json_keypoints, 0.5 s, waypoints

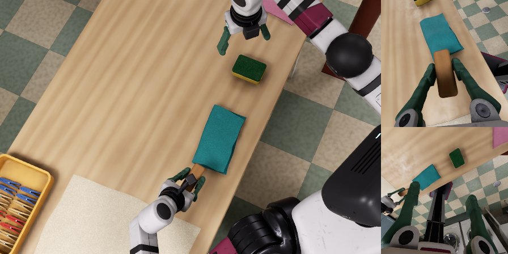R 523 59 1212, 0 0 -100, 0 -100 0, 100. L 308 283 940, 45 -56 -69, -78 -62 -1, 33. Camera 5 299 2216, 33 -4 -94, -32 -94 -7
{"right": {"points": [522.7, 58.9, 1332.3, 523.1, 119.1, 1212.4, 523.1, -0.9, 1212.2]}, "left": {"points": [253.7, 350.4, 1023.5, 287.2, 266.8, 939.9, 328.4, 299.5, 940.2]}}

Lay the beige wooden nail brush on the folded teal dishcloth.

{"right": {"points": [523.3, 59.0, 1331.9, 523.6, 119.2, 1212.1, 523.6, -0.8, 1211.8]}, "left": {"points": [337.5, 312.4, 1023.5, 324.7, 224.6, 939.7, 369.1, 229.7, 939.6]}}
